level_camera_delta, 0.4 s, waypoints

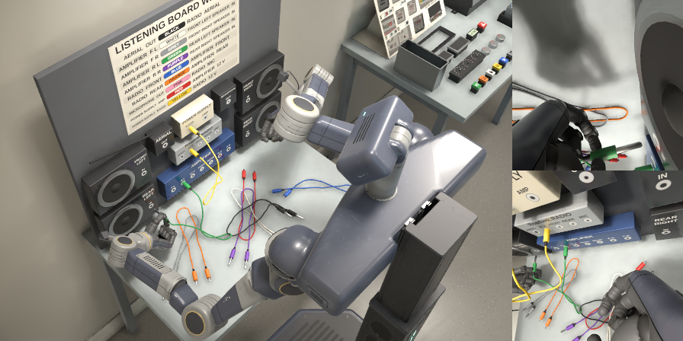R 65 1292 1116, -31 43 -85, -55 65 53, 13, tips 18 27 106, 17 66 108, 7 43 74, -10 40 66, -21 39 60. L -239 1467 965, 42 -1 91, -18 -98 7, 2, tips 16 -34 106, 20 -56 108, 7 -46 62, -10 -43 55, -22 -42 51. Base. Camera 1571, 2 79 62, 100 -2 0

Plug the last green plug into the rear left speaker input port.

R500500500t500500500i500500501m500500500r500500499l500500500 L491500509503502499498t503493497i501508495m500500500r499499500l501501500 B500500500
